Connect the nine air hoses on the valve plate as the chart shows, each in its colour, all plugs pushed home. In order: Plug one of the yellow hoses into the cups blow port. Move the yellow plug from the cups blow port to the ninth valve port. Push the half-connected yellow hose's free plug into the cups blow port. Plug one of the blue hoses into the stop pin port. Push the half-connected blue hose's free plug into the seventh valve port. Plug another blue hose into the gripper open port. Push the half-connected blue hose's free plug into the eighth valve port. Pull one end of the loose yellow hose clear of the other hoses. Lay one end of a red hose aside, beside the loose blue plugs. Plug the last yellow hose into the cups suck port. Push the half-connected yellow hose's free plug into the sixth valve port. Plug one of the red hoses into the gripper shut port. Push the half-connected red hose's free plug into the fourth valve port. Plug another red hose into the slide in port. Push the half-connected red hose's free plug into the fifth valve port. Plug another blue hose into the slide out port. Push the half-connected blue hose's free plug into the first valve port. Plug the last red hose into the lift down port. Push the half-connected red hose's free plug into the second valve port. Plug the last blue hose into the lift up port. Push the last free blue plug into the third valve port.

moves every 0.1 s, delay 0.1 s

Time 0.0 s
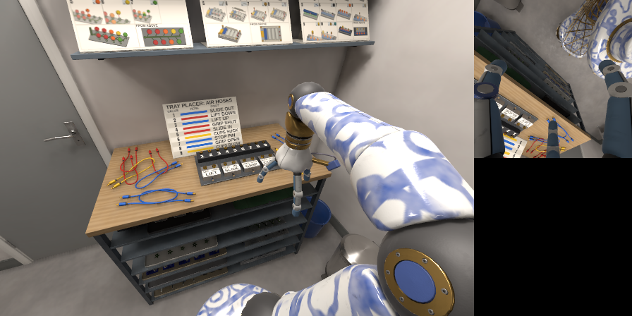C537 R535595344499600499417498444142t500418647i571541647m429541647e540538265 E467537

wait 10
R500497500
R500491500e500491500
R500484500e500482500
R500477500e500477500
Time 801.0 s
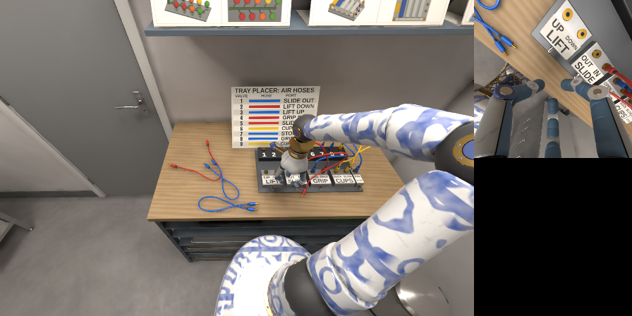C550 R548647352502600502596498528030t500477647i520511647m480511646e575542287 E500550

hold
R514505501500491500500
R528510502500482500500
R537512501500478500500
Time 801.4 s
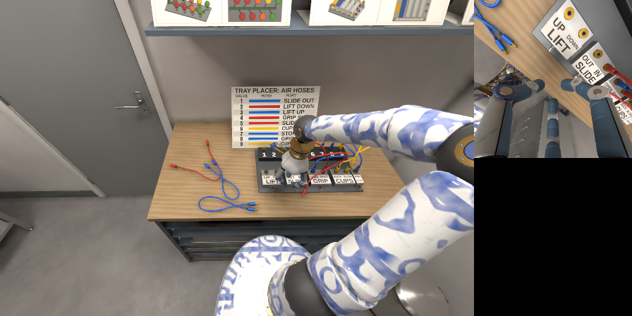C550 R551648352501600501593498537030t500477647i520511647m480511646e580544286 E500550

R538512500500478500500e529518493
R537512500500478500500e529519493
R536511501500478500500e526518493
R535511501500479499500e523517493
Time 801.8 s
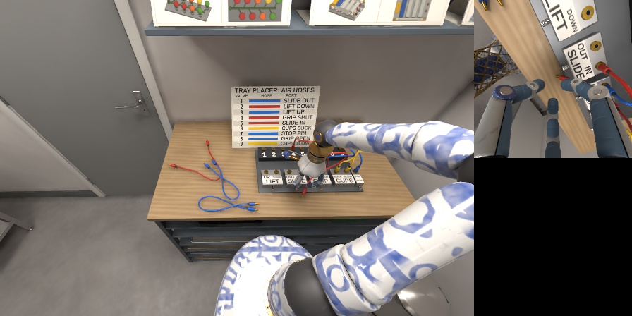C550 R566653352500600502576499564030t500477647i520511647m480511646e591552283 E500550

R534512502500480499500
R527512511500484499500
R519511522500490499500
R511513530501495499500
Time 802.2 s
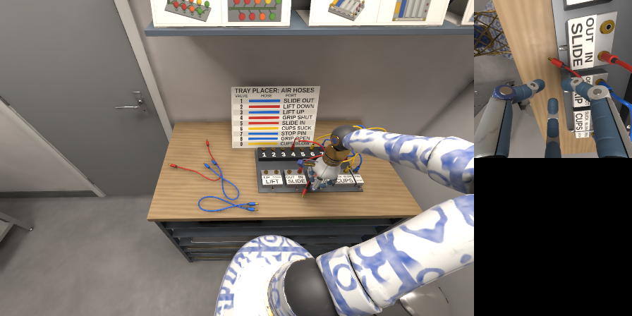C550 R578658356500600501557499582030t500477647i520511647m480511646e598560285 E500550

R507514531e506521526
R504516523
R502516514
R501510506
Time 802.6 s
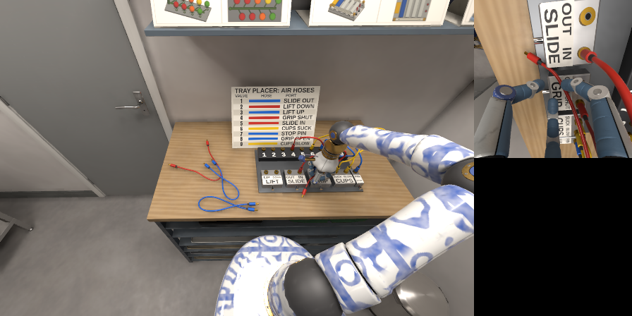C550 R581665366500600502555499584030t500477647i520511647m480511646e601567294 E500550

hold
R500500500500500500500
hold
hold
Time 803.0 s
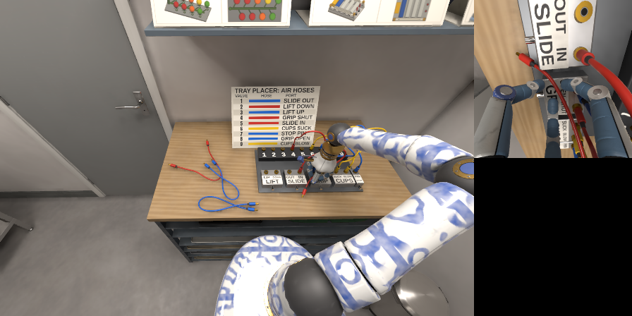C550 R582666367500600502555498584030t500477647i520511647m480511646e601568295 E500550

R500501490
R501501479
R502500474
R502500476e503493481
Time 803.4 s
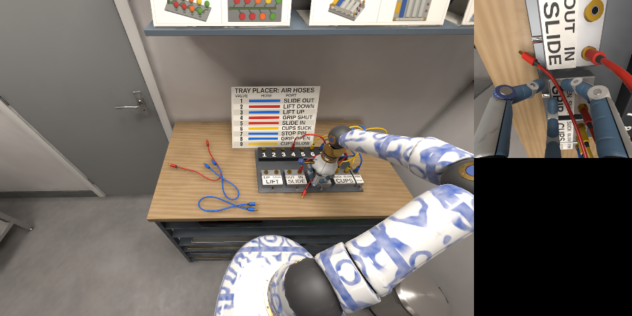C550 R582667362500600502555498584030t500477647i520511647m480511646e601565290 E500550

R502503477
R501505477
R500508477
R500510478
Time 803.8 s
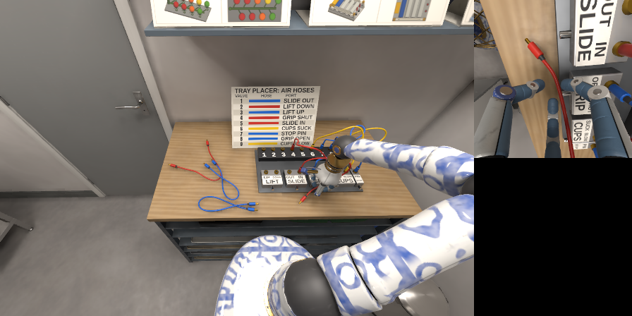C550 R583668352500600502555498584030t500477647i520511647m480511646e601562283 E500550

R501510479e503499487
R501509479
R502508478
R501507478
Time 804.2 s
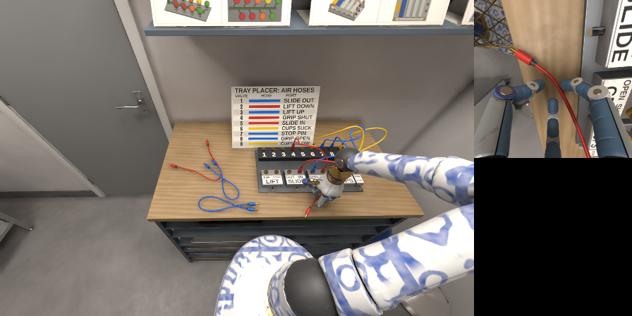C550 R583672343500600502555498584030t500477647i520511647m480511646e602561277 E500550

R501506482
R501504488
R500502494
hold
